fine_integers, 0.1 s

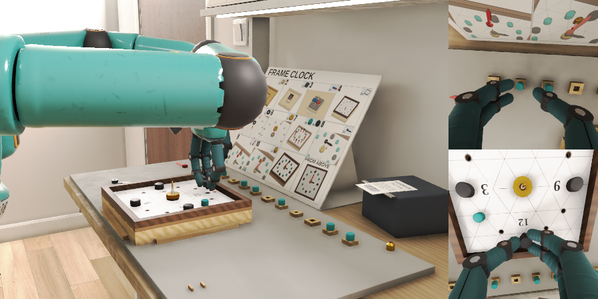R 514 -12 70, 1 8 -100, 0 100 8, 9, tips 0 -12 145, 12 13 146, -12 13 147. L 643 205 56, -1 7 -100, 0 -100 -7, 27, tips 0 22 146, 12 -21 146, -12 -22 146. Base. Camera 121 -825 337, 46 86 -22, 88 -47 -1
51375,-1196,7013,30,31326,1200,854,0,-1228,14540,1151,1338,14647,-1152,1334,14726,64312,20519,5583,-30720,58,195,2664,0,2240,14553,1152,-2113,14629,-1151,-2155,14645,0,0,0

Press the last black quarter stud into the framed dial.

51382,-1209,6961,23,31339,1206,0,0,-291,14220,1151,801,14481,-1152,442,14426,64347,20542,5584,-30710,46,142,2683,0,2287,14553,1152,-2124,14623,-1152,-2166,14640,-2,9,-1
